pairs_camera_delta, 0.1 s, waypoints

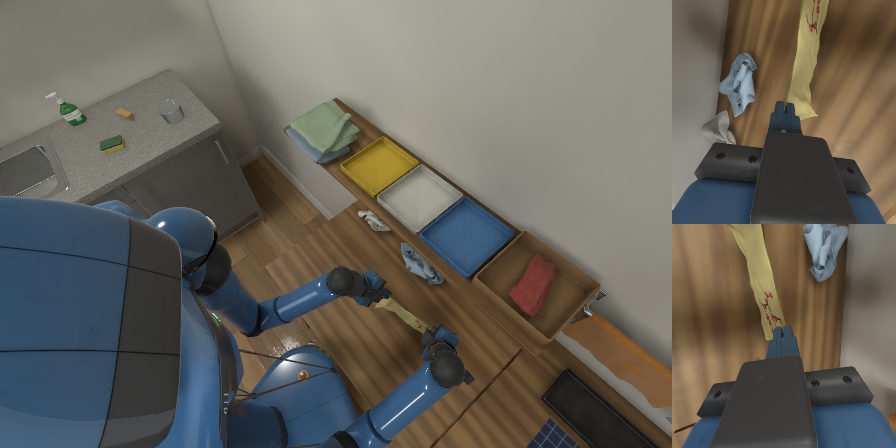R 286 314 956, 18 -3 98, 55 -83 -13, 2. L 154 216 1031, 62 30 72, -54 83 13, 3. Base. Camera 1138, -9 -54 -84

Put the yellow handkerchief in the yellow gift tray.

R: position x=+6 y=+10 z=+22 rotation rx=+0.3 ry=+0.2 rz=-0.2 grip=-2 | L: position x=+5 y=+10 z=+23 rotation rx=+0.3 ry=+0.1 rz=-0.1 grip=+3 | base forward=+0 left=+0 turn_left=+0.0
